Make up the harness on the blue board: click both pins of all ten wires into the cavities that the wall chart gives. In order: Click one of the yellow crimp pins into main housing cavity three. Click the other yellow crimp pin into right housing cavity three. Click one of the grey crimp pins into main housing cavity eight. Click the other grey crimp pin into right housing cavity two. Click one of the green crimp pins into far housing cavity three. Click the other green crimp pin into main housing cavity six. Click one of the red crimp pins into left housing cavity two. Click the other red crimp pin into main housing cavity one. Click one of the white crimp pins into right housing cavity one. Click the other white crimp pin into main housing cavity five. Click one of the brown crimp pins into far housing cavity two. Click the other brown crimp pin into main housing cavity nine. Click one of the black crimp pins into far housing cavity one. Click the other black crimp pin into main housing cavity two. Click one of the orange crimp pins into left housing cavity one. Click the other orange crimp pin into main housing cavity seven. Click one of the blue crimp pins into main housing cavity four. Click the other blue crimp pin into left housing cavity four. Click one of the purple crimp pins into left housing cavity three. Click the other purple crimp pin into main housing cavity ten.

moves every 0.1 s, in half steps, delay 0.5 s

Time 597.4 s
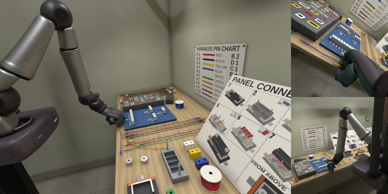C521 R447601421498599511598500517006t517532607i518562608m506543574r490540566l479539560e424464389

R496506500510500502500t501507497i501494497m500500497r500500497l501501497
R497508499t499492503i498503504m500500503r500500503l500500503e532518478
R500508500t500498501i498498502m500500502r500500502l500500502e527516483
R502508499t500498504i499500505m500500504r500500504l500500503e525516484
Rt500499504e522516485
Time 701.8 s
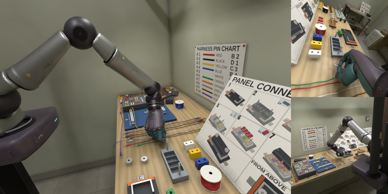C521 R509595368522597493470500405000t518538606i519554608m506544563r490543557l478541552e448483371

R466402494504486514500
R457404494504486514500t501509494i502491494
R449408491503486512500t501511493i502489493
R439412493504484509500t501513492i503487491
R433418490504484505500t502515491i503486490
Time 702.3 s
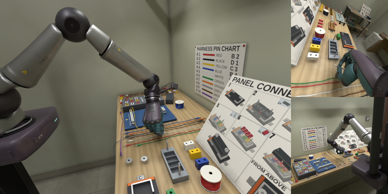C521 R506585368517598495473500404000t518538606i519554608m506545563r490543556l478541551e444475369

R428424488505482502500t502516490i503484489
R423428488504482500500t502517489i503484488
R420430489505480497500i504484488
R419430488505480496500
R422428489506478493500
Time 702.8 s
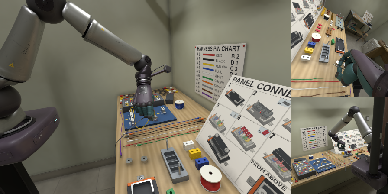C521 R497565367509600499483500401000t518538606i520554608m506545563r490543556l478541551e432461363

R430424489505478491500
R462426494505478487500
R510438502504476485500
R554456507503476483500t502515490i504485489
R585476511502476481500t501511494i502489493m500500499r499500499l500501499e520504495
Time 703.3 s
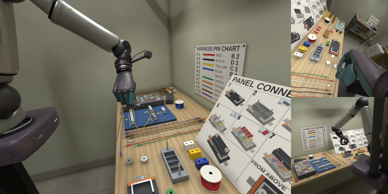C521 R483551366509600503496504400000t518538606i519554608m506545563r490543556l478541551e411446357

R596488512502476477500t501507496i502492495e536508496
R599496513501476475500t501508495
R597498514502474471500t501510494i501490493l501500500
R598500515501474469500t501512493i501488492
R598502515500478471500t501514492i501487491m500500501
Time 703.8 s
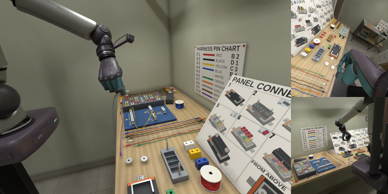C521 R477536365517598509514507401000t518538606i519554608m506545563r490543556l478541551e393440354

R600504515t502516490i504485490
R602506514499494489500t502517489i504484488
R604508513
R602510514e585544506
R601510512
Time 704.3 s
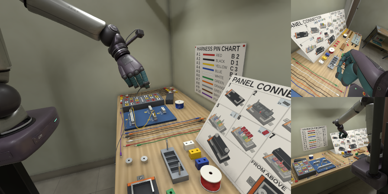C521 R498535368532594514532503405000t518538606i519554608m506545562r489543555l478542550e401442354

R601510512t502516490i504485489
R601512512
R601512512t502515491i503486490
R601512512t502516489i504484488
R598512511t502517489
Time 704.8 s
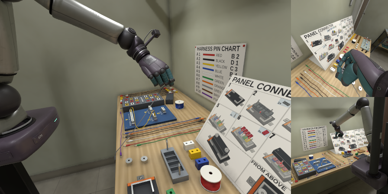C521 R520536372539591516538500408000t518538606i519554608m506545563r489543555l478542550e416449356

R594512511
R584510509
R572508508e555572509
R552504506e541558507
R529502502t501513492i503487491m500500499
